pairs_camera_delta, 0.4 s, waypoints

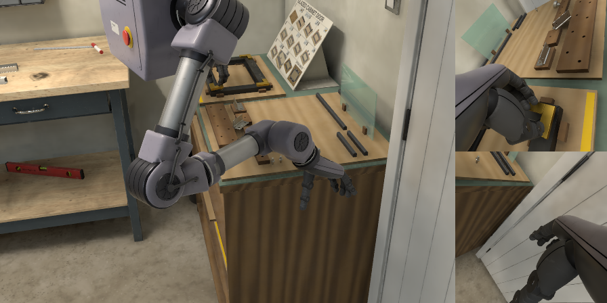R 232 113 1271, 8 90 43, 84 -29 46, 96, tips 15 -12 123, 26 105 124, 5 106 125, -16 106 122, -40 102 103. L -46 -274 2002, 4 86 51, -81 -27 52, 28, tips 15 -25 124, 22 -68 125, 5 -68 125, -11 -40 66, -27 -38 60. Base. Camera 843, -4 -86 -51

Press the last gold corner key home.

R: position x=+0 y=+0 z=+0 rotation rx=+0.3 ry=+0.0 rz=-0.1 | L: position x=+1 y=+5 z=+3 rotation rx=-0.2 ry=+0.0 rz=-0.1 grip=+1 thumb thumb_x=+0 thumb_y=+1 thumb_z=+0 index index_x=+0 index_y=-1 index_z=+0 middle middle_x=+0 middle_y=+0 middle_z=+0 ring ring_x=+0 ring_y=+0 ring_z=-1 little little_x=+0 little_y=+0 little_z=-1 | base forward=+0 left=+0 turn_left=+0.0
